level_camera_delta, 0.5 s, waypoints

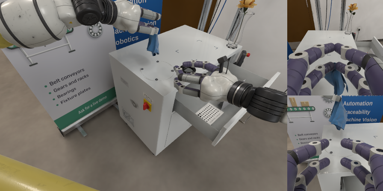R 179 420 560, -55 26 79, 82 0 57, 29, tips 30 -27 235, 29 27 235, -29 27 234, -29 -28 235. L 51 272 771, 73 35 59, 63 0 -78, 0, tips 29 7 236, 29 -12 236, -29 -13 236, -29 12 236. Camera 1401, 0 71 70, 100 0 0

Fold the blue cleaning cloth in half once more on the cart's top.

R500500500500500500499t500501500i500500500m500499500r500501500 L498481501500500500500t500483492i500525488m500524489r500476489
